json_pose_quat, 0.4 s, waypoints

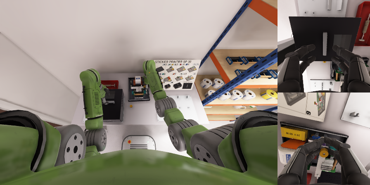R 582 -73 105, 0 -1 -100, -96 -29 0, 0, tips 18 -3 145, 18 6 146, -18 17 146, -18 -16 146. L 409 253 197, 0 0 -100, 100 0 0, 46, tips 18 31 147, 18 -31 147, -18 -31 146, -18 31 147. Base. Head 0 60. Camera 100 1 827, 50 0 -87, 0 -100 0
{"right": {"position": [0.582, -0.073, 0.105], "rotation": [0.003, 0.803, -0.596, 0.001], "gripper": 0.000, "thumb": [0.018, -0.003, 0.145], "index": [0.018, 0.006, 0.146], "middle": [-0.018, 0.017, 0.146], "ring": [-0.018, -0.016, 0.146]}, "left": {"position": [0.409, 0.253, 0.197], "rotation": [0.001, 0.706, 0.709, 0.001], "gripper": 0.046, "thumb": [0.018, 0.031, 0.147], "index": [0.018, -0.031, 0.147], "middle": [-0.018, -0.031, 0.146], "ring": [-0.018, 0.031, 0.147]}, "base": [0.000, 0.000, 0.000], "head": [0.002, 1.048]}

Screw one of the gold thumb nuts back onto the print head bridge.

{"right": {"position": [0.580, -0.074, 0.105], "rotation": [0.004, 0.756, -0.654, 0.001], "thumb": [0.018, 0.025, 0.125], "index": [0.018, -0.035, 0.112], "middle": [-0.018, -0.027, 0.117], "ring": [-0.018, 0.027, 0.116]}, "left": {"thumb": [0.018, 0.030, 0.147], "index": [0.018, -0.031, 0.146], "middle": [-0.018, -0.032, 0.146], "ring": [-0.018, 0.032, 0.147]}}
